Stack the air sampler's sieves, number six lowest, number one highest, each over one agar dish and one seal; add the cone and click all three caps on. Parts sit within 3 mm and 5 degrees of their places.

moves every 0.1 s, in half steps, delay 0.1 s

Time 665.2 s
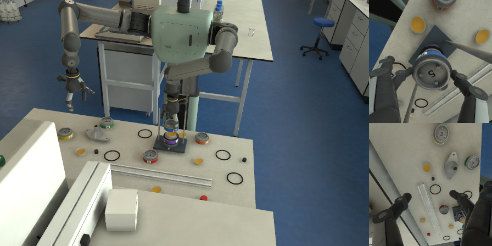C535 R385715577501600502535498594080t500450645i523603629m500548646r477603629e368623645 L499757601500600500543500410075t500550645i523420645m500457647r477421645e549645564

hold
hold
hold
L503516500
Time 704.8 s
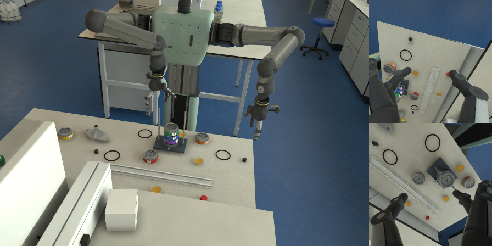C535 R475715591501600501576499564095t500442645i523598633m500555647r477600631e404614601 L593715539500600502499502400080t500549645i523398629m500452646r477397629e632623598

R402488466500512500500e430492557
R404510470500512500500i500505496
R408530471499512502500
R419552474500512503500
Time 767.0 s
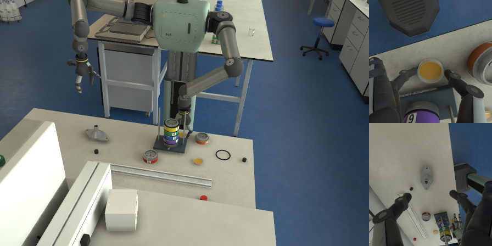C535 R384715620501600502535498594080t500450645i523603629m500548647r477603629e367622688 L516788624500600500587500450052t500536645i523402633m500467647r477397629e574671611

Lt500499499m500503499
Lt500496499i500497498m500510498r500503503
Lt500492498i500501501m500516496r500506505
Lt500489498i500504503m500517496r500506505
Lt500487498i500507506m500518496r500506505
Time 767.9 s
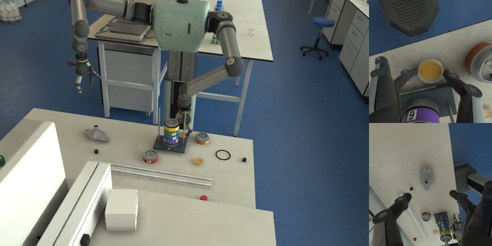C535 R384715620501600502535498594080t500450645i523603629m500548647r477603629e367622688 L516784624500600500587500450049t500534645i523413641m500468647r477408638e575667610

L499410502500514500500t500489498i500497498r500503502
L500402503500516500500r500505503
L503400502500518500500
L503400502500520500500e511426493
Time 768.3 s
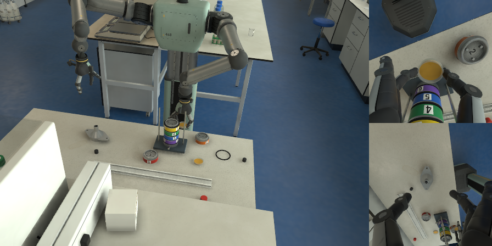C535 R384715620501600502535498594080t500450645i523603629m500548647r477603629e367622688 L516764624499600499581500441049t500534645i523414642m500468647r477413641e578653608

L500400503501522498500
L500398500501522498500i500498498r500502501
L497400495502522501500
L490406484502520501500
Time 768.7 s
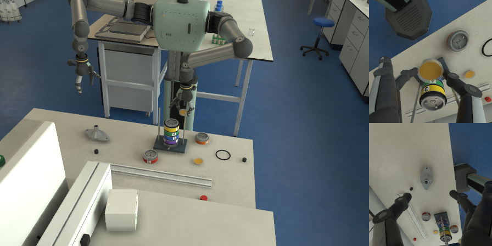C535 R384715620501600502535498594080t500450645i523603629m500548647r477603629e367622688 L516742624500600499570500428049t500534645i523415642m500468647r477416643e581638608

L480418474501520498500r500502501e485422506
L471440459501518498500e469424506
L462462445500518500500
L455482431500518500500
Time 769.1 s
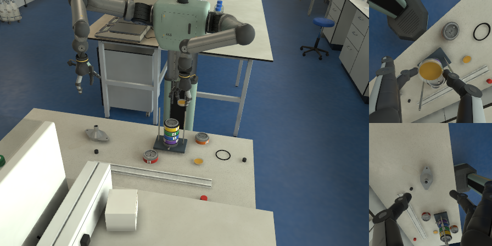C535 R384715620501600502535498594080t500450645i523603629m500548647r477603629e368623688 L510727616500600500559500419049t500534645i523417643m500468647r477417643e576624609

L453500427500518500500
L460516435499516502500
L472530455499512502500
L489544481499508502500
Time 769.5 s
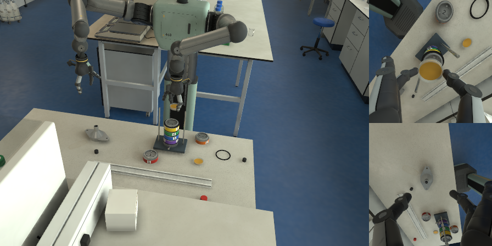C535 R384715620501600502535498594080t500450645i523603629m500548647r477603629e367622688 L500730601500600500547500412049t500534645i523417643m500468647r477418644e567626608

L501548498499506502500
L505544504
L503532502e490518497
Le490502500
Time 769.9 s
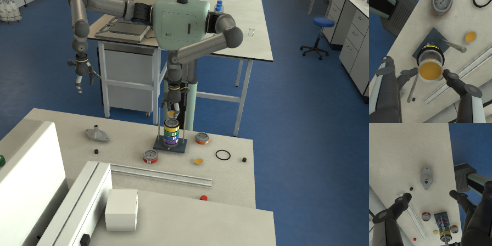C535 R384715620501600502535498594080t500450645i523603629m500548647r477603629e367622688 L499738600500600500545501410049t500534645i523417643m500468647r477418644e565632607

L502502501
hold
L503498502
L503502502
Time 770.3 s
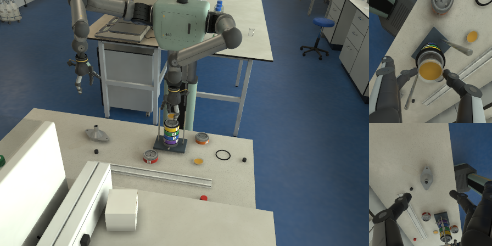C535 R384715620501600502535498594080t500450645i523603629m500548647r477603629e367622688 L499739600500600500545500411049t500534645i523417643m500468647r477418644e565631607

L503510502
L502518501
L502524501
L502526501
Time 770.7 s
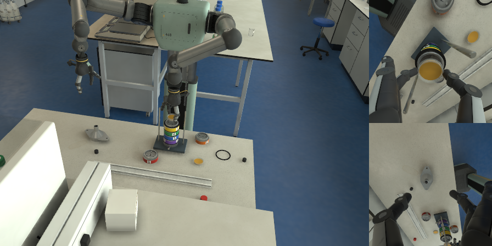C535 R384715620501600502535498594080t500450645i523603629m500548647r477603629e367622688 L499742600500600500545500411049t500534645i523417643m500468647r477418644e564634607

L502520501
L503512502
hold
L503500502
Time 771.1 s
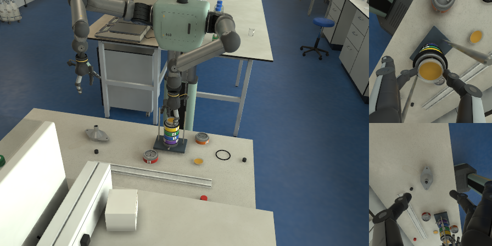C535 R384715620501600502535498594080t500450645i523603629m500548647r477603629e367622688 L499747600500600500545500411049t500534645i523417643m500468647r477418644e563636607

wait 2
L502500501t500493499i500497498m500511498r500501500
Lt500499500i500499500m500502500r500501500
L503500502t500501500m500499500r500499500
L503496502r500499500
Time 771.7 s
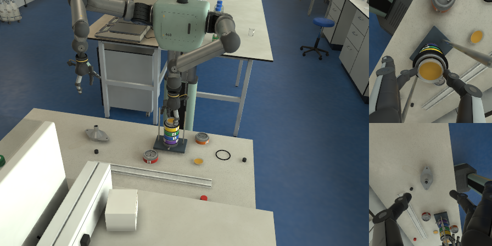C535 R384715620501600502535498594080t500450645i523603629m500548647r477603629e367622688 L499747600500600500545500411051t500535645i523417644m500467647r477419644e563637607

L503476502t500501500
L503448502498500499500t500501500i500501501m500499500
L503426502t500504500i500497498m500496500r500497498
L508412503t500503500i500493496m500498500r500493495
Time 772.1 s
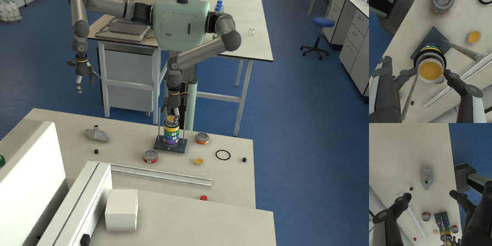C535 R384715620501600502535498594080t500450645i523603629m500548647r477603629e367622688 L500737600500600499545499411055t500537645i523416643m500464647r477417643e565631607

L523412510t500505500m500496500r500490494
L540426517t500507500i500488492m500494500r500487492e543450513
L561446520t500509500i500492494m500490500r500488492
L577464525t500511500i500489491m500489500
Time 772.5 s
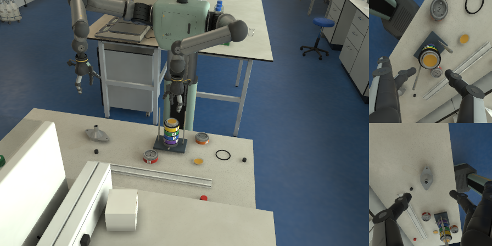C535 R384715620501600502535498594080t500450645i523603629m500548647r477603629e367622688 L505722602500600499545499410065t500542645i523409639m500460647r477405636e576620610

L587488528503502500500t500512500i500491493m500488500r500496496
L590510531t500513500i500491493m500488500r500496496
L586538530500502500500t500511500i500494495m500490500
L574562525i500496496e554534512
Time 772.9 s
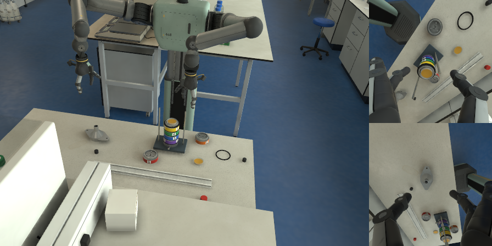C535 R384715620501600502535498594080t500450645i523603629m500548647r477603629e367622688 L524722608500600500544500410092t500555645i523401632m500445647r477399631e594622614

L558582520i500497497m500497499e535544504
L546594516
L539598513
L534600512498502499500
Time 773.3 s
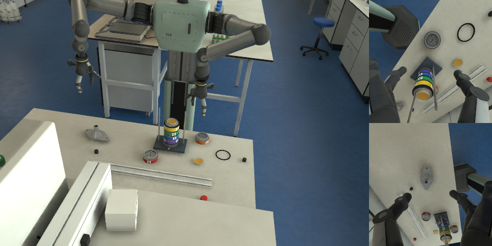C535 R384715620501600502535498594080t500450645i523603629m500548647r477603629e367623688 L536740612500600500543500410101t500560645i523398629m500441647r477398629e600633615

L531600512
Re501500496 L530600511e512578504
L527592511e514572508
L524582511
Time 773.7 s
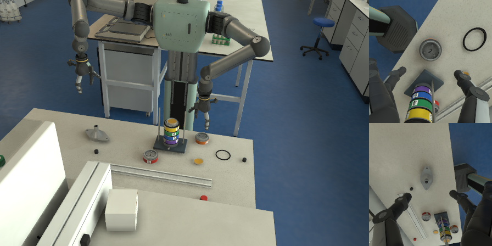C535 R384715620501600502535498594080t500450645i523603629m500548647r477603629e367623688 L543765614500600500543500410102t500560645i523398629m500441646r477398629e603649616

L518564506
L512544504e502536507
L506522502500502500500e503522505
L502506501
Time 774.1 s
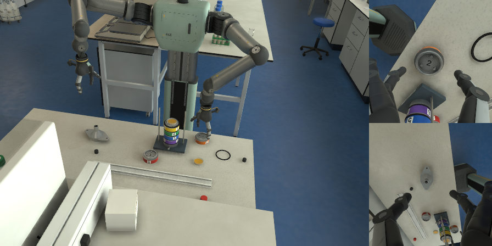C535 R384715620501600502535498594080t500450645i523603629m500548647r477603629e367623688 L545775615500600500542500409102t500560645i523398629m500441646r477398629e603657617

hold
hold
hold
hold
L502512504
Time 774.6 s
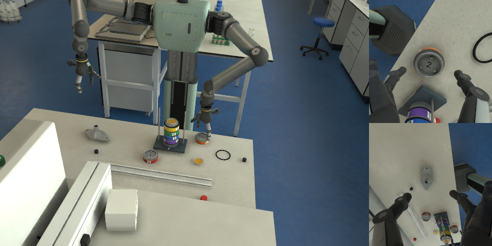C535 R384715620501600502535498594080t500450645i523603629m500548647r477603629e367622688 L545776615500600500542500409102t500560645i523398629m500441646r477398629e603657617

L501528506
L501540506
L500544503t500498499m500503500
L500534503t500494499m500506500
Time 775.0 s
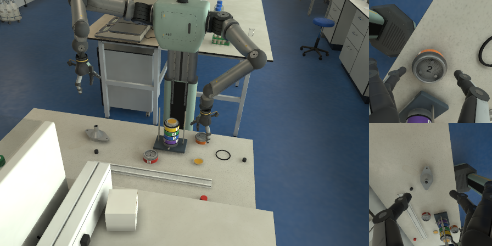C535 R384715620501600502535498594080t500450645i523603629m500548647r477603629e367622688 L545784616500600500542500409101t500560645i523398629m500442646r477398629e601662617

L500516503t500491499m500509500
Lt500490500m500511500
L502500501t500492500m500511500
Lt500494500m500511500
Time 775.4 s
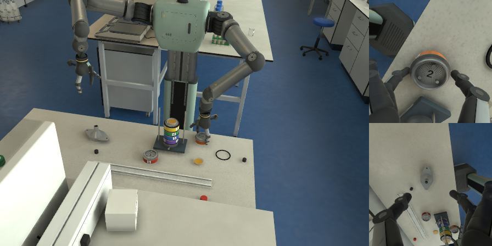C535 R384715620501600502535498594080t500450645i523603629m500548647r477603629e367622688 L544786616500600500542500409080t500551645i523398629m500452646r477398629e600664617

Lt500494500m500500501
Lt500501501i500501501m500507500r500500501
Lt500493501i500505504m500519499r500503503
Lt500486500i500506505m500532495r500506505
Lt500482499i500506505m500530494r500506505
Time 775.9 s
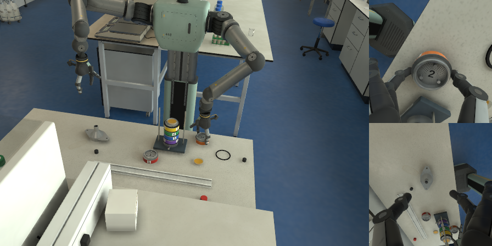C535 R384715620501600502535498594080t500450645i523603629m500548647r477603629e367622688 L544786616500600500542500409076t500551645i523401632m500457647r477400631e600664617

L502496501t500476498i500506505m500532493r500506505
L498478503i500506505r500506505
L489456504i500507505r500507505
L474436507t500478498i500507504r500507505
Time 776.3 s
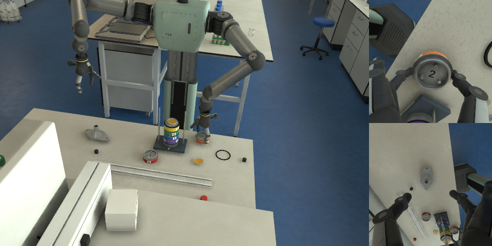C535 R384715620501600502535498594080t500450645i523603629m500548647r477603629e367622688 L543781616500600500542500409075t500550645i523408638m500458647r477407637e601661617

L460424515i500506504r500506504e481462482
L449418516500498500500i500506504r500505503e469458478
L441416517i500506503e460458476
L438420517i500503501e452464477
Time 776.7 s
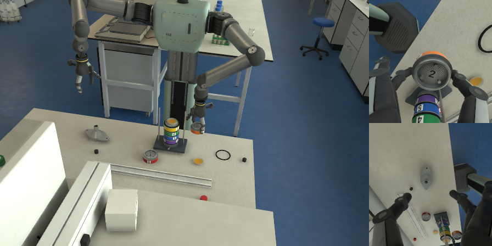C535 R384715620501600502535498594080t500450645i523603629m500548647r477603629e367623688 L533764619500600499543500410075t500550645i523416643m500458647r477414642e596653613

L434420519i500501500r500503501e445460477
L435422518i500503501e441456479
L435420518i500505502r500503502
L435420520502500501500r500504502
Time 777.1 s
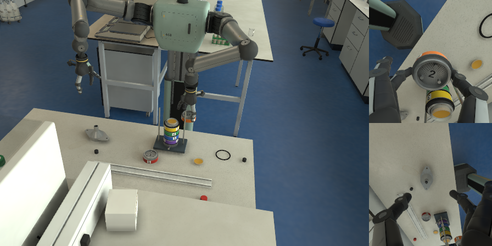C535 R384715620501600502535498594080t500450645i523603629m500548647r477603629e367623688 L519747623500600499542499409075t500550645i523420644m500458647r477417643e583644608

L435418520e432430492
L438422520r500501500e428418497
L437422519r500501500e429416505
L441428517m500532493r500502501e441430510
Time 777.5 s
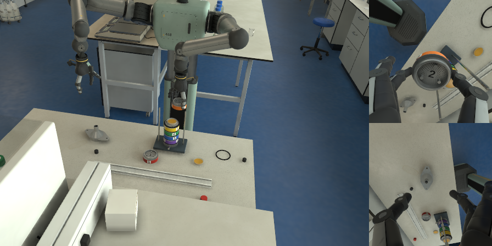C535 R384715620501600502535498594080t500450645i523603629m500548647r477603629e367623688 L505731627500600500543500410075t500550645i523422645m500457647r477420644e568627608

L449434516e457450509
L464450513e471470508
L475464509
L489480504
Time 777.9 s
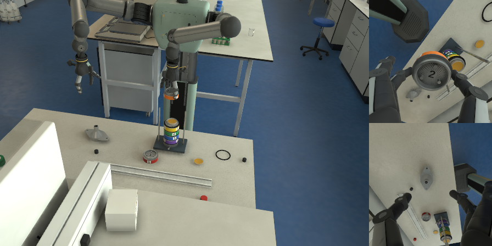C535 R384715620501600502535498594080t500450645i523603629m500548647r477603629e367623688 L496720629500600500543500409075t500550645i523422645m500458647r477422645e561619610

hold
hold
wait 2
L502498504500498500500
L502500504
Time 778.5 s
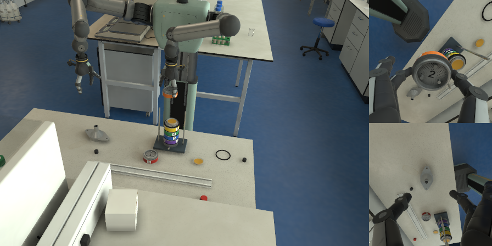C535 R384715620501600502535498594080t500450645i523603629m500548647r477603629e367623688 L495719629500600500543500410075t500550645i523422645m500458647r477422645e560619610

hold
hold
hold
B503501500
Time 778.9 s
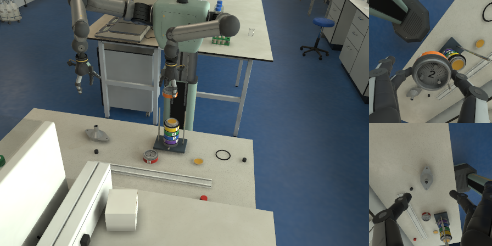C535 R384715620501600502535498594080t500450645i523603629m500548647r477603629e367623688 L495719629500600500543500410075t500550645i523422645m500458647r477422645e560619610

B512504499
B524508499
B535512500
B541514500
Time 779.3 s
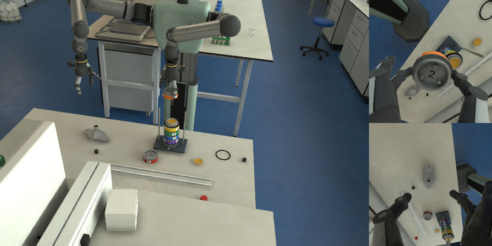C535 R385715612501600501535498594080t500450645i523603629m500548647r477603629e369622677 L496719621500600500543500410075t500550645i523422645m500458647r477422645e562619600

B541515500
B537513500
B528510499
B516506499
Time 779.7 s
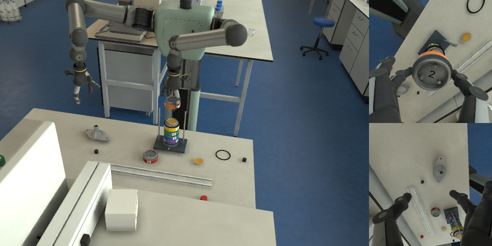C535 R388716593501600503535497594080t500450645i523603629m500548647r477603629e371623662 L499720601500600501543501410075t500550645i523422645m500458647r477422645e564619583

hold
hold
hold
hold
